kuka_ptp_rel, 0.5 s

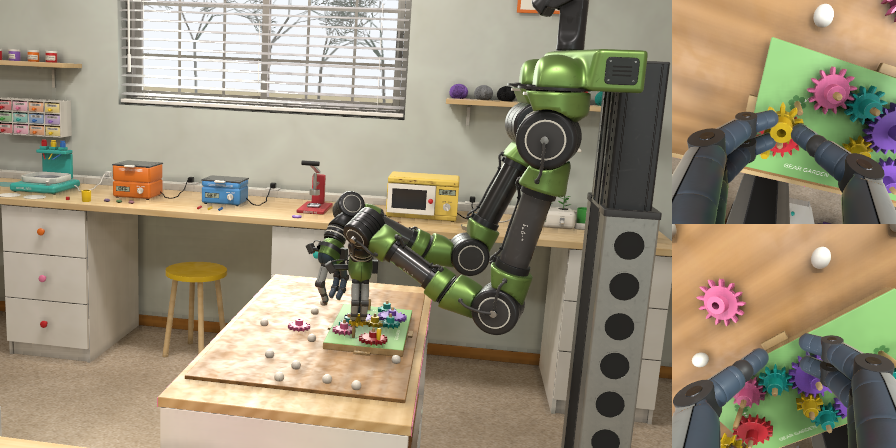R joints -10 16 99 32 -90 131, 568 -79 851, -1 -1 -100, -41 -91 1, 28, tips 0 -23 146, 12 22 146, -12 22 147. L joints -13 5 114 36 -99 127, 475 65 857, 0 1 -100, 20 -98 -1, 12, tips 0 15 145, 12 -14 147, -12 -14 146. Torso joints 573. Base. Camera 255 1837 1434, 16 -97 -20, -98 -17 4

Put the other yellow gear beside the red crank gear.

R: PTP_REL {A1 -2.75, A2 7.35, A3 -15.34, A4 -1.30, A5 8.70, A6 -0.72}
R: GRIP(27.4)
L: PTP_REL {A1 -0.72, A2 0.92, A3 -1.53, A4 -0.01, A5 0.39, A6 -0.46}
L: GRIP(0.0)
